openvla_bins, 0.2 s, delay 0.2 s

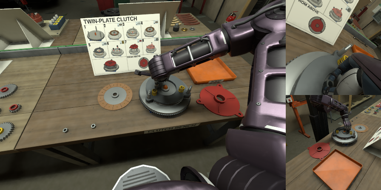R 73 -52 564, 0 62 79, 34 -74 58, 6, tips 13 26 104, 14 51 105, 6 38 52, -9 35 47, -18 35 43. Base. Head -13 52. Camera 1341, 0 -62 -79

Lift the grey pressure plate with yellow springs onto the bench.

128 128 128 128 128 128 25 127 119 130 127 136 130 128 128 128 128 128 128 128 128 128 128 128 128 128 128
